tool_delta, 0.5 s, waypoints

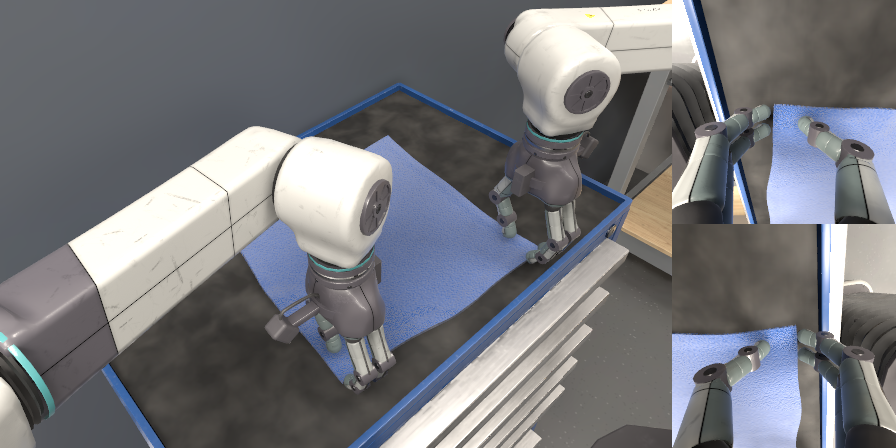R 220 530 507, 0 100 0, 59 0 -81, 30, tips 0 -24 145, 12 23 146, -12 23 146. L -13 529 337, 0 100 -1, -59 0 81, 30, tips 0 24 146, 12 -23 147, -12 -23 147. Camera 554, -3 70 72, 100 5 0

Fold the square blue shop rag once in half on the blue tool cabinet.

R500500510500500500471t500522491i500484495m500484495 L500500510500500500480t500491497i500507498m500507498
